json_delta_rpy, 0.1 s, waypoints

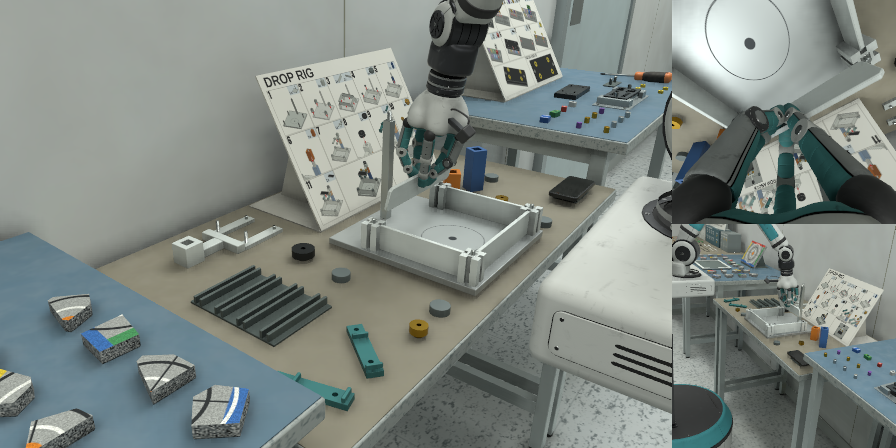R 506 -205 117, 16 0 -99, 99 -2 16, 8, tips 0 -6 148, 7 -2 151, 6 14 144, -6 13 144, -8 -2 147. Base. Camera 36 642 471, 56 -71 -42, -79 -62 0

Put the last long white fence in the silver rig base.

{"arm": {"position": {"x": 4.6, "y": 1.9, "z": -3.0}, "rotation": {"roll": 0.2, "pitch": 1.5, "yaw": 0.5}, "grip": 0.12, "thumb": {"thumb_x": 0.0, "thumb_y": 27.6, "thumb_z": -20.6}, "index": {"index_x": -41.9, "index_y": 12.8, "index_z": -34.4}, "middle": {"middle_x": -14.7, "middle_y": -27.0, "middle_z": -23.1}, "ring": {"ring_x": 15.3, "ring_y": -26.8, "ring_z": -23.0}, "little": {"little_x": 32.8, "little_y": 10.1, "little_z": -29.6}}, "base": {"forward": -0.2, "left": -0.2, "turn_left": 0.0}}
